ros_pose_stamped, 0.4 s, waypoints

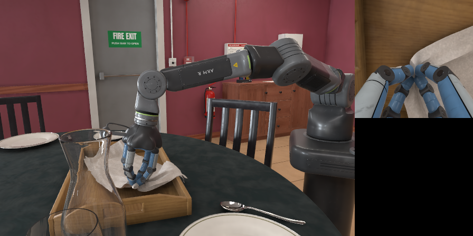R 520 511 58, 16 16 -97, -4 -99 -17, 3, tips 0 -10 147, 11 1 147, 1 9 147, -10 1 148. Camera 172 1019 347, 39 -90 -21, -92 -40 -2
pose: {position: {x: 0.5197, y: 0.5113, z: 0.0579}, orientation: {x: -0.993, y: 0.025, z: -0.077, w: 0.081}}
gripper: {position: 0.0030}
thumb: {thumb_x: 0.0000, thumb_y: -0.0098, thumb_z: 0.1471}
index: {index_x: 0.0109, index_y: 0.0009, index_z: 0.1474}
middle: {middle_x: 0.0013, middle_y: 0.0092, middle_z: 0.1467}
ring: {ring_x: -0.0105, ring_y: 0.0009, ring_z: 0.1477}

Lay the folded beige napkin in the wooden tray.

pose: {position: {x: 0.5494, y: 0.5734, z: 0.0626}, orientation: {x: -0.965, y: 0.103, z: -0.158, w: 0.182}}
gripper: {position: 0.0000}
thumb: {thumb_x: 0.0000, thumb_y: 0.0134, thumb_z: 0.1323}
index: {index_x: -0.0208, index_y: -0.0001, index_z: 0.1245}
middle: {middle_x: 0.0004, middle_y: -0.0217, middle_z: 0.1241}
ring: {ring_x: 0.0234, ring_y: -0.0002, ring_z: 0.1238}
